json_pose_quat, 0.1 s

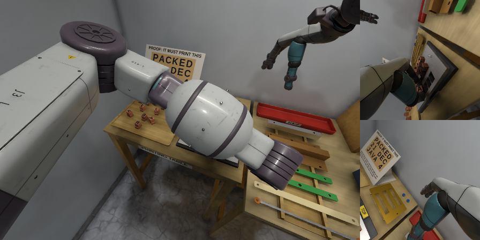R 685 -369 254, 0 0 -100, 100 0 0, 119, tips 21 -14 152, 30 130 154, 6 130 154. L 543 -132 43, 30 62 -73, -92 39 -4, 6, tips 21 -39 153, 24 -76 155, 9 -55 81. Base. Head -3 46. Camera 243 -4 493, 70 -3 -72, -5 -100 0
{"right": {"position": [0.685, -0.369, 0.254], "rotation": [0.001, -0.707, -0.707, 0.001], "gripper": 0.119, "thumb": [0.021, -0.014, 0.152], "index": [0.030, 0.130, 0.154], "middle": [0.006, 0.130, 0.154]}, "left": {"position": [0.543, -0.132, 0.043], "rotation": [0.319, -0.518, 0.771, 0.186], "gripper": 0.006, "thumb": [0.021, -0.039, 0.153], "index": [0.024, -0.076, 0.155], "middle": [0.009, -0.055, 0.081]}, "base": [0.000, 0.000, 0.000], "head": [-0.050, 0.800]}

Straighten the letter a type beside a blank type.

{"right": {"thumb": [0.021, -0.013, 0.152], "middle": [0.006, 0.130, 0.155]}, "left": {"position": [0.542, -0.135, 0.047], "gripper": 0.000, "thumb": [0.022, -0.043, 0.152], "index": [0.024, -0.072, 0.154]}}
